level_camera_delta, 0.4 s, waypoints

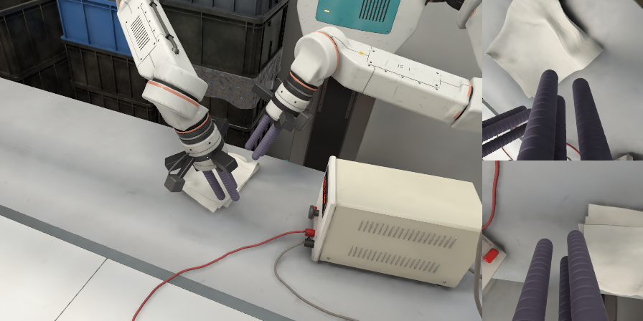R 17 517 558, 40 91 6, -90 41 -13, 20. L 71 495 670, -42 90 -9, 79 42 46, 20. Camera 569, 5 62 79, 100 -8 0

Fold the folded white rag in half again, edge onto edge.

R510520510500500500500 L462528480500500500500
